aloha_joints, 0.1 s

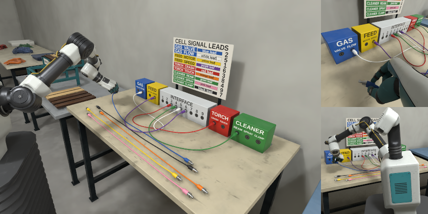R joints -26 138 85 -93 64 -26, 506 -550 90, 43 -25 -87, -50 -86 0, 2, tips 16 35 124, 16 59 125, 7 45 63, -10 42 56, -22 42 51. Torso joints 217. Base. Camera -848 -531 587, 88 -22 -42, -24 -97 1
[-0.450, 2.404, 1.491, -1.626, 1.123, -0.461, 0.02, 0.016, 0.035, 0.124, 0.016, 0.059, 0.125, 0.007, 0.045, 0.063, -0.010, 0.042, 0.056, -0.022, 0.042, 0.051, 0.217, 0.000, 0.000, 0.000]

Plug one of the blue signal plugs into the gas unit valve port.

[-0.448, 2.403, 1.492, -1.627, 1.124, -0.461, 0.00, 0.019, 0.057, 0.115, 0.020, 0.037, 0.116, 0.007, 0.045, 0.064, -0.010, 0.042, 0.057, -0.022, 0.042, 0.051, 0.217, 0.044, 0.012, -0.039]
